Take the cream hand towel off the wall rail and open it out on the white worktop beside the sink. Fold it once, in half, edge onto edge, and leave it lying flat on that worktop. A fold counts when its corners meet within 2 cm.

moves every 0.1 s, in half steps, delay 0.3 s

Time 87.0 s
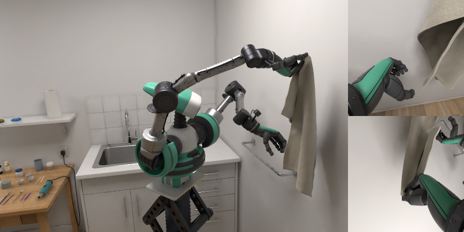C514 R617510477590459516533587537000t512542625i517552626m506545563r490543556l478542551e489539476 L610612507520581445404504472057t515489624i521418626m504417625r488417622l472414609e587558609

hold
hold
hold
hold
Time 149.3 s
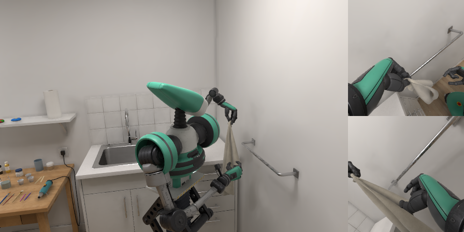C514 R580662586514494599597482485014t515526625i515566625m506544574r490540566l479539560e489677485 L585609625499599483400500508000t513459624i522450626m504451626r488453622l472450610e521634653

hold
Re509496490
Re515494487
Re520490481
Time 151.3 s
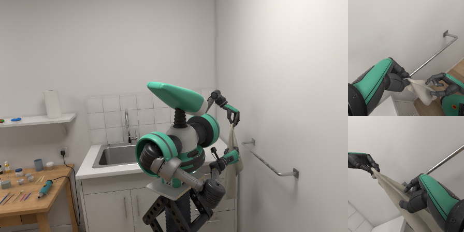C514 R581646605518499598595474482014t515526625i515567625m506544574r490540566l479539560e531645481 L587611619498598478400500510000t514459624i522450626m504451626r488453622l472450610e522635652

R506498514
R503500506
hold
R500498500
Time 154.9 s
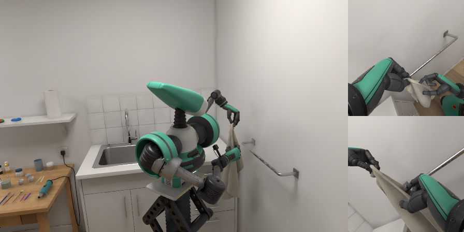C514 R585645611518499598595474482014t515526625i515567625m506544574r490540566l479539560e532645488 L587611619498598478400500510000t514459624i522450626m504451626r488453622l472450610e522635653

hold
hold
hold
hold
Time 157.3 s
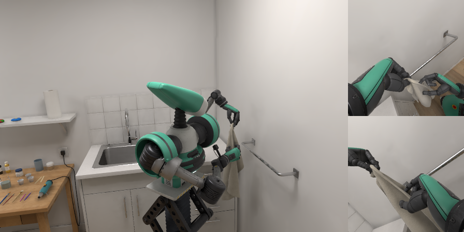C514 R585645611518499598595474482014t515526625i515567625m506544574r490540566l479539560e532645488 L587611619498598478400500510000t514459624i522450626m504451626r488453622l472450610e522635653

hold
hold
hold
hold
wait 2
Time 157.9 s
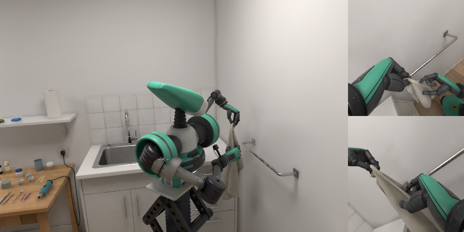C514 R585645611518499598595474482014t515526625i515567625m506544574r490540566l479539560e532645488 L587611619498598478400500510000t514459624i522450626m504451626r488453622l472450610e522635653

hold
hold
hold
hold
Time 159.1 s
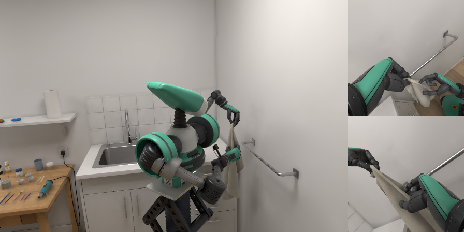C514 R585645611518499598595474482014t515526625i515567625m506544574r490540566l479539560e532645488 L587611619498598478400500510000t514459624i522450626m504451626r488453622l472450610e522635653

hold
Rt500503500i499498500
Rt501506500i500495500
Rt500506500i500495500
Rt500505500i500494500
Rt500505500i501494500
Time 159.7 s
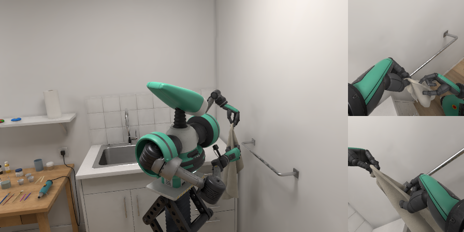C514 R585645611518499598595474482014t515527625i515567625m506544574r490540566l479539560e532645488 L587611619498598478400500510000t514459624i522450626m504451626r488453622l472450610e522635653

Rt500505500i501494500
Rt500505500i501494500
Rt500505500i501494500
Rt500505500i501494500
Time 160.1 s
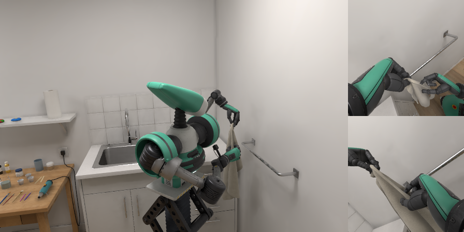C514 R585645611518499598595474482003t515533625i516560626m506543574r490540566l479539560e532645488 L587611619498598478400500510000t514459624i522450626m504451626r488453622l472450610e522635653

Rt500506500i501493499
Rt500508499i501492498
Rt500506498i500494498
Rt500506498m500500499r500500498l500500499
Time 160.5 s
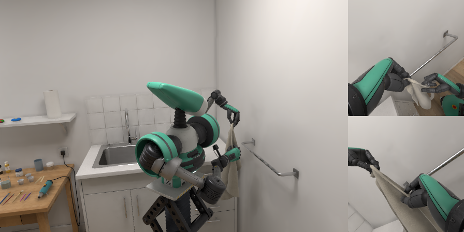C514 R585645611518499598595474482000t515538625i517555626m506543574r490540566l479539560e532645488 L587611619498598478400500510000t514459624i522450626m504451626r488453622l472450610e522635653

Rm500500498l500501498
hold
Rr500500499
Rm500500499l501500499
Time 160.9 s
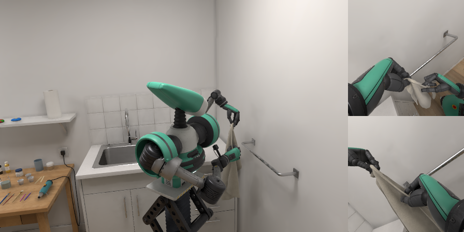C514 R585645611518499598595474482000t515537626i516553626m506543574r490540566l478539560e532645488 L587611619498598478400500510000t514459624i522450626m504451626r488453622l472450610e522635653

hold
Rr500501499
hold
hold
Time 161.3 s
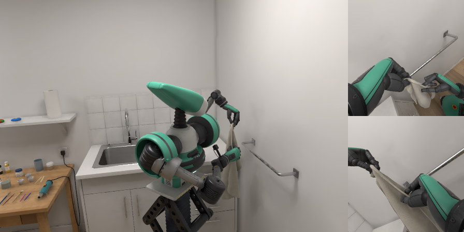C514 R585645611518499598595474482000t515537626i516553626m506543572r490540564l478540558e532645488 L587611619498598478400500510000t514459624i522450626m504451626r488453622l472450610e522635653

hold
hold
hold
hold
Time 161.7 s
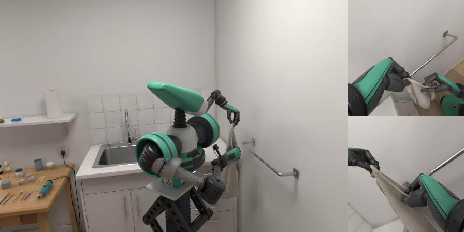C514 R585645611518499598595474482000t515537626i516553626m506543571r490541563l479540557e532645488 L587611619498598478400500510000t514459624i522450626m504451626r488453622l472450610e522635653

hold
hold
hold
hold
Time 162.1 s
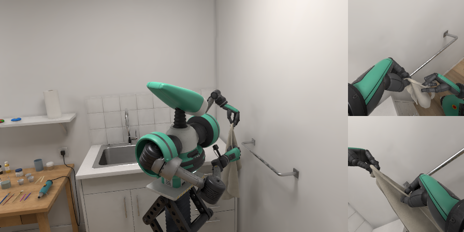C514 R585645611518499598595474482000t515537626i516553626m506543571r490541563l479540557e532645488 L587611619498598478400500510000t514459624i522450626m504451626r488453622l472450610e522635653

hold
hold
hold
hold
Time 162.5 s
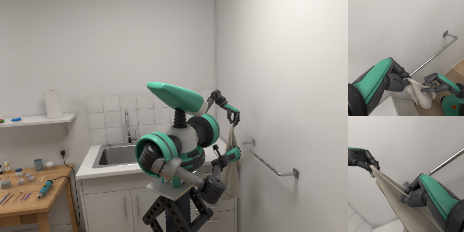C514 R585645611518499598595474482000t515537626i516553626m506543571r490541563l479540557e532645488 L587611619498598478400500510000t514459624i522450626m504451626r488453622l472450610e522635653

hold
hold
hold
hold
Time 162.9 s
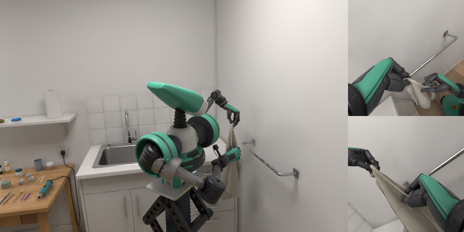C514 R585645611518499598595474482000t515537626i516553626m506543571r490541563l479540557e532645488 L587611619498598478400500510000t514459624i522450626m504451626r488453622l472450610e522635653

hold
hold
hold
hold
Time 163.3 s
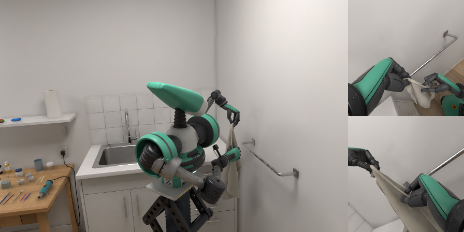C514 R585645611518499598595474482000t515537626i516553626m506543571r490541563l479540557e532645488 L587611619498598478400500510000t514459624i522450626m504451626r488453622l472450610e522635653

hold
hold
hold
hold
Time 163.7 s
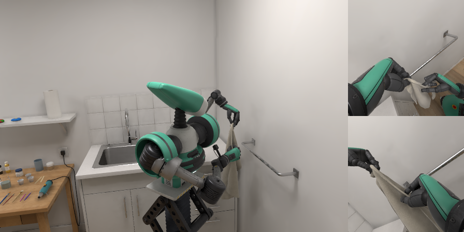C514 R585645611518499598595474482000t515537626i516553626m506543571r490541563l479540557e532645488 L587611619498598478400500510000t514459624i522450626m504451626r488453622l472450610e522635653

hold
hold
R499502499
R500506497e494508497
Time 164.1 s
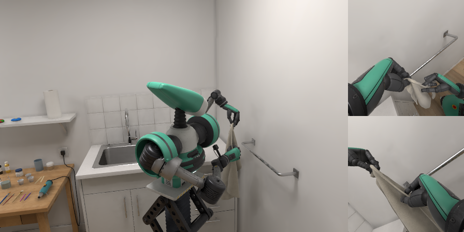C514 R585645611518499598595474482000t515537626i516553626m506543571r490541563l479540557e532645488 L587611619498598478400500510000t514459624i522450626m504451626r488453622l472450610e522635653

R500510497499500501500e494510497
R500510497e494510497
R500512497499498501500e494508497
R501512496e494508497
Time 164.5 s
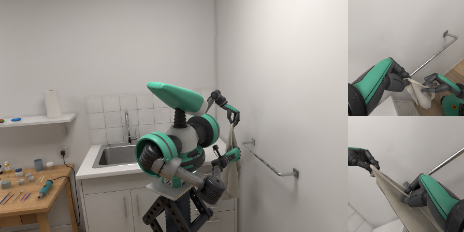C514 R585646610518499598595474483000t515537626i516553626m506543571r490541563l479540557e532645488 L587611619498598478400500510000t513459624i522450626m504451626r488453622l472450610e522635653

R501512496499500501500e494508497
R498512496499500501500e494508497
R498512496e494508497
R500514497499500501500e494508497
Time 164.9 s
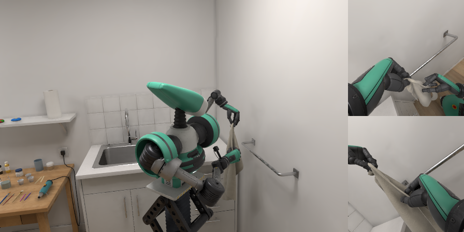C514 R585648610517500599595475483000t515537626i516553626m506543571r490541563l479540557e531647488 L587611619498598478400500510000t513459624i521450626m504451626r488453622l472450610e522635653

R500514497e494508497
R500514497499498501500e494508497
R500496500e506492500 L500498500
Re508488500
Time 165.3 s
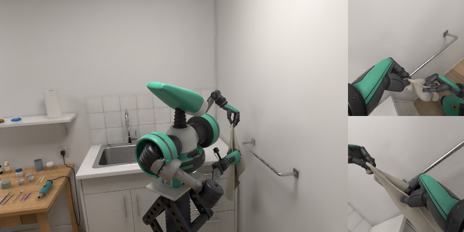C514 R585650609517501599596476484000t515537626i516553626m506543571r490541563l479540557e530649487 L587611619498598478400500510000t513459624i521450626m504451626r488453622l472450610e522635652

hold
hold
hold
hold
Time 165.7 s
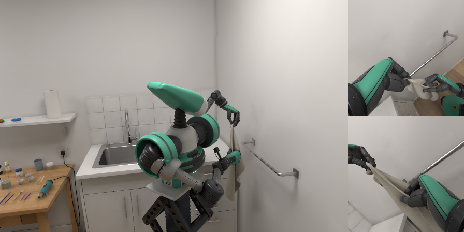C514 R585650609516501599596476484000t516537626i516553626m506543571r490541563l479540557e530648487 L587612619498598478400501510000t513459624i521450626m504451626r488453622l472450610e522636652

hold
hold
hold
hold
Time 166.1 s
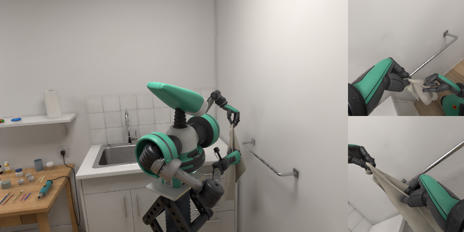C514 R585650609516501599596476484000t516537626i516553626m506543571r490541563l479540557e530648487 L587612619498598478400500510000t513459624i521450626m504451626r488453622l472450610e522635652

hold
hold
hold
hold
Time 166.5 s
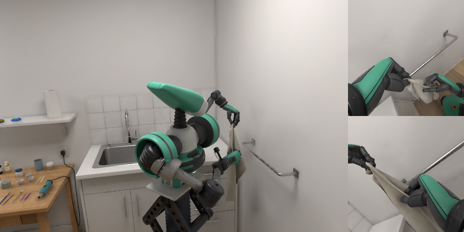C514 R585650609516501599596476484000t516537626i516553626m506543571r490541563l479540557e530648487 L587612619498598478400500510000t513459624i521450626m504451626r488453622l472450610e522635652

hold
hold
hold
hold
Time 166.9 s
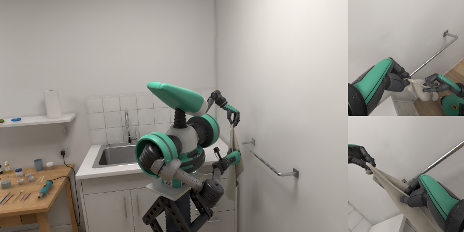C514 R585650609516501599596476484000t516537626i516553626m506543571r490541563l479540557e530648487 L587612619498598478400500510000t513459624i521450626m504451626r488453622l472450610e522635652

hold
hold
hold
hold
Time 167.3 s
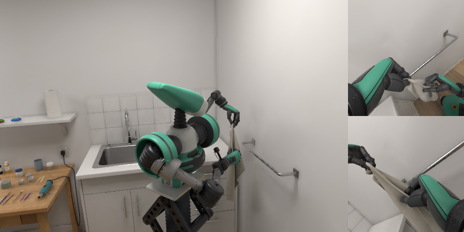C514 R585650609516501599596476484000t516537626i516553626m506543571r490541563l479540557e530648487 L587612619498598478400500510000t513459624i521450626m504451626r488453622l472450610e522635652

hold
hold
hold
hold
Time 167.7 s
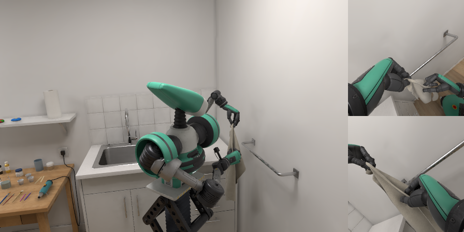C514 R585650609516501599596476484000t516537626i516553626m506543571r490541563l479540557e530648487 L587612619498598478400500510000t513459624i521450626m504451626r488453622l472450610e522635652

hold
hold
hold
hold
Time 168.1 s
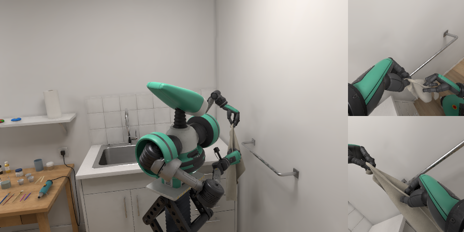C514 R585650609516501599596476484000t516537626i516553626m506543571r490541563l479540557e530648487 L587612619498598478400500510000t513459624i521450626m504451626r488453622l472450610e522635652

hold
hold
hold
hold
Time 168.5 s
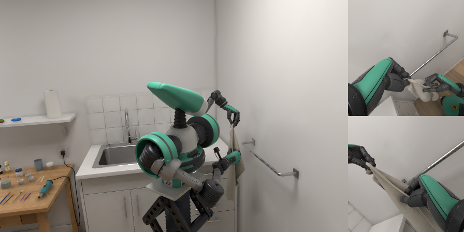C514 R585650609516501599596476484000t516537626i516553626m506543571r490541563l479540557e530648487 L587612619498598478400500510000t513459624i521450626m504451626r488453622l472450610e522635652

hold
R499502501
R499506499499500501500
R499510499
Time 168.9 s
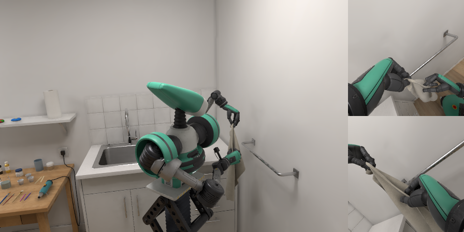C514 R585650609516501599596476484000t516537626i516553626m506543571r490541563l479540557e530648487 L587612619498598478400500510000t513459624i521450626m504451626r488453622l472450610e522635652

R500512497t499507498
R500514497499500501500
R498514496
R498516496497498503500r500500501e493510496
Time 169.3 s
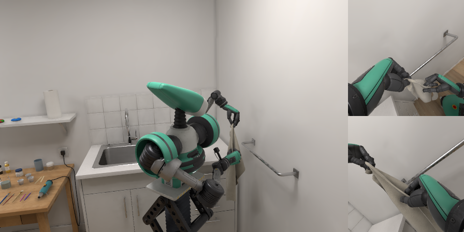C514 R585651609516502599596477484000t516537626i516553626m506543571r490541563l479540557e530648487 L587612619498598478400500510000t513459624i521450626m504451626r488453622l472450610e522636652

R500516494m500500501
R500518494l500500501
R500516497
R500516497499500501500
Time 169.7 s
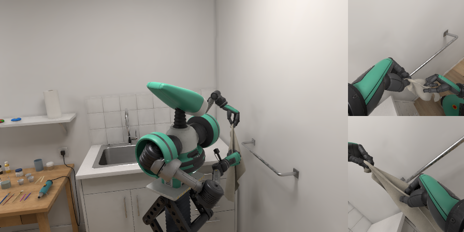C514 R585653609516502599596478485000t519537626i516553626m506543571r490541563l479540557e529649487 L587612619498598478400500510000t513459624i521450626m504451626r488453622l472450610e522636652

R498516496e491510498
R500516494497500503500e490512496
R500516494e491510498
R498516496e494508497
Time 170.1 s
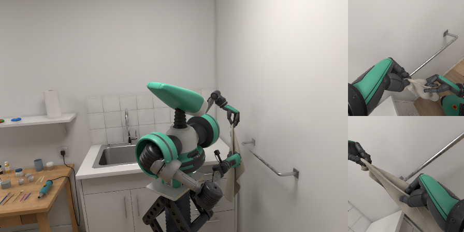C514 R585655608515503599597478486000t519537626i516553626m506543572r490541564l479540558e528650486 L587612619498598478400500510000t513459624i521450626m504451626r488453622l472450610e522636652

R500514497e496506499
Re497502497
hold
hold
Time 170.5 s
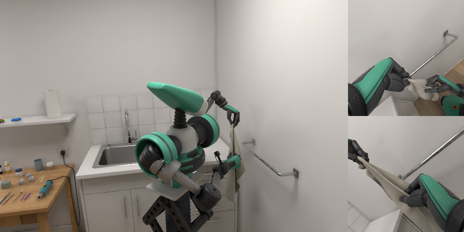C514 R584657608515504599597479486000t519537626i516553626m506543572r490541564l479540558e527652486 L587612619498598478400501510000t513459624i521450626m504451626r488453622l472450610e522636652

hold
hold
hold
hold
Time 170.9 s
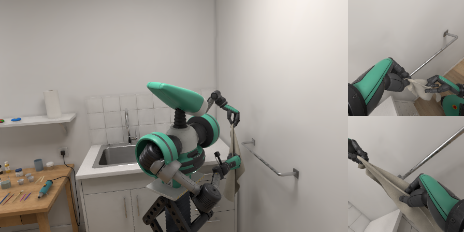C514 R584658608515504599597479486000t519537626i516553626m506543572r490541564l479540558e527652486 L587612619498598478400500510000t513459624i521450626m504451626r488453622l472450610e522636652

hold
hold
hold
hold
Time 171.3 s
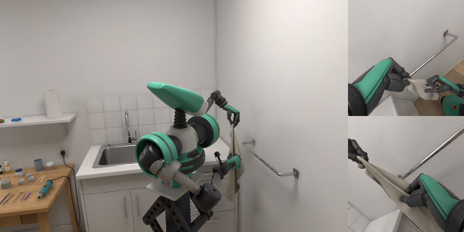C514 R584658608515504599597479486000t519537626i516553626m506543572r490541564l479540558e527653486 L587612619498598478400500510000t513459624i521450626m504451626r488453622l472450610e522636652

hold
hold
hold
hold
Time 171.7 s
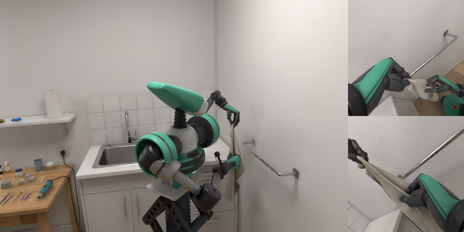C514 R584658608515504599597479486000t519537626i516553626m506543572r490541564l479540558e527653486 L587612619498598478400501510000t513459624i521450626m504451626r488453622l472450610e522636652

hold
hold
hold
hold
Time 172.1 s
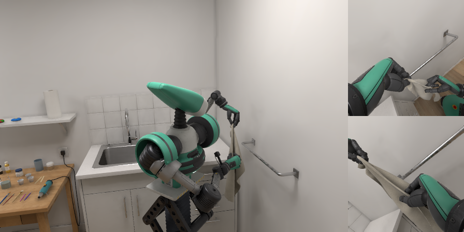C514 R584658608515504599597479486000t519537626i516553626m506543572r490541564l479540558e527653486 L587612619498598478400501510000t513459624i521450626m504451626r488453622l472450610e522636652

hold
hold
hold
hold
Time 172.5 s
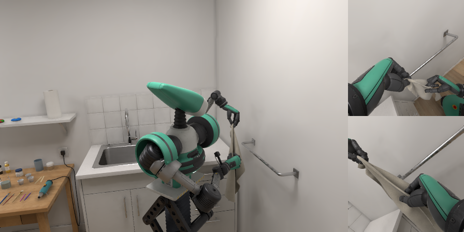C514 R584658608515504599597479486000t519537626i516553626m506543572r490541564l479540558e527653486 L587612619498598478400501510000t513459624i521450626m504451626r488453622l472450610e522636652

hold
hold
hold
hold
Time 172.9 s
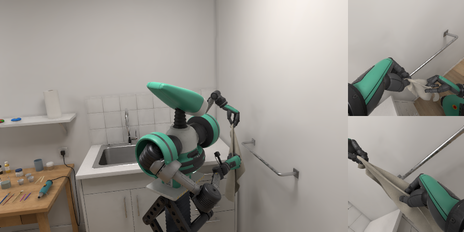C514 R584658608515504599597479486000t519537626i516553626m506543572r490541564l479540558e527653486 L587612619498598478400501510000t513459624i521450626m504451626r488453622l472450610e522636652

hold
hold
hold
hold
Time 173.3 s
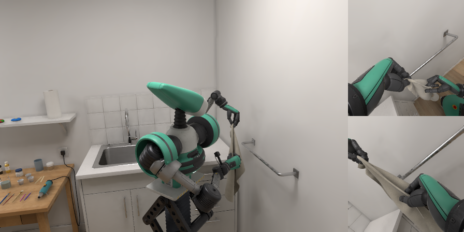C514 R584658608515504599597479486000t519537626i516553626m506543572r490541564l479540558e527653486 L587612619498598478400501510000t513459624i521450626m504451626r488453622l472450610e522636652

hold
hold
R500514494497498500500e494508497
R498526493497498503500e487514496
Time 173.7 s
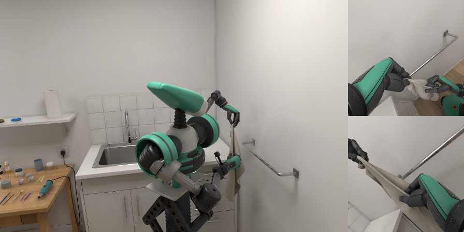C514 R584658608515504599597479486000t519537626i516553626m506543572r490541564l479540558e527653486 L587612619498598478400501510000t513459624i521450626m504451626r488453622l472450610e522636652

R501538490496498504500e479522497
R500546489495498506500e474528498
R498548487495498506500e472530498
R498550487496498504500e470530500
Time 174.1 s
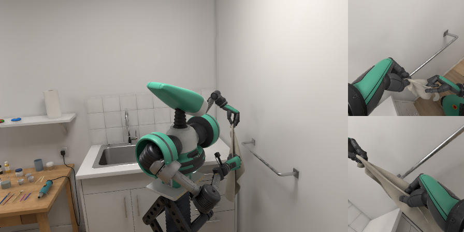C514 R584660607514505599597480487000t520537626i516553626m506543572r490541564l479540558e526654486 L587612619498598478400500510000t513459624i521450626m504451626r488453622l472450610e522636652

R501552487496498504500e469530501
R500550489495498506500e468530503
R500542489e472524501
R498532490497500503500e479516502
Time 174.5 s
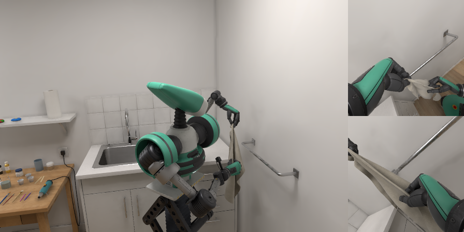C514 R584667606513508599598483489000t520538626i516553626m506543572r490541564l479540558e520659486 L587612619498598478400501510000t513459624i521450626m504451626r488453622l472450610e522636652

R500524492497500503500e486510501
hold
hold
hold
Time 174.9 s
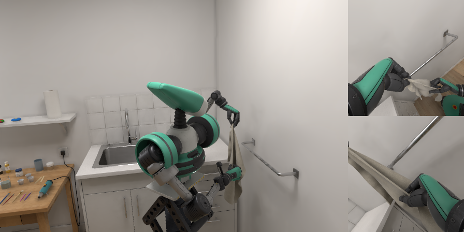C514 R584676604511510599598486490000t520537626i516553626m506543572r490541564l479540558e515664486 L587612619498598478400501510000t513459624i521450626m504451626r488453622l472450610e522636652

hold
R499506499
hold
hold
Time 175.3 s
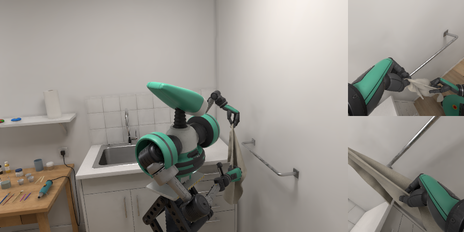C514 R584677603511510599599486490000t520537626i516553626m506543572r490541564l479540558e514665486 L587612619498598478400501510000t513459624i521450626m504451626r488453622l472450610e522636652

hold
hold
hold
hold
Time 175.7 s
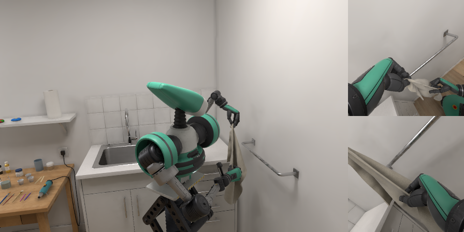C514 R584677603511511599599486490000t520537626i516553626m506543572r490541564l479540558e514665486 L587612619498598478400501510000t513459624i521450626m504451626r488453622l472450610e522636652

hold
hold
hold
hold
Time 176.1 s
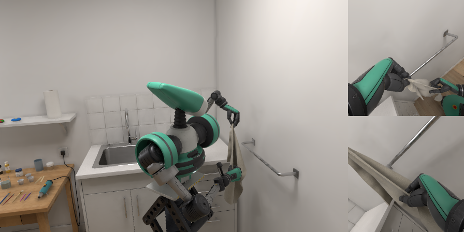C514 R584677603511511599599486490000t520537626i516553626m506543572r490541564l479540558e514665486 L587612619498598478400501510000t513459624i521450626m504451626r488453622l472450610e522636652

hold
hold
hold
hold
